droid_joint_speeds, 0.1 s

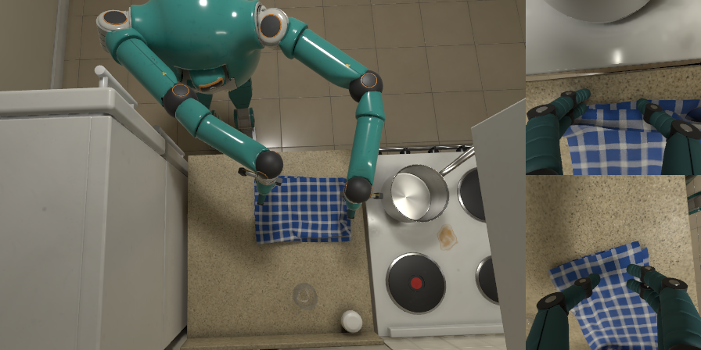R joints 128 -7 -89 23 -74 91 72, 524 184 86, 12 -7 -99, -95 27 -13, 36, tips 0 -27 145, 12 26 147, -12 26 146. L joints 86 76 -66 71 -95 91 6, 558 478 18, -1 17 -99, 99 -14 -3, 67, tips 0 41 145, 12 -40 147, -12 -45 146. Torso joints 443. Camera 684 184 1152, -19 0 -98, 4 100 -1

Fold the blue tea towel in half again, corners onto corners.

[-0.01, -0.15, -0.17, 0.07, -0.08, 0.23, 0.14, 0.72, 0.000, 0.000, 0.000, 0.000, 0.000, 0.000, 0.000, 0.000, 0.000, 0.07, -0.10, -0.03, -0.23, 0.04, 0.17, -0.14, 0.49, 0.000, 0.000, 0.000, 0.000, 0.000, 0.000, 0.000, 0.000, 0.000, 0.000]
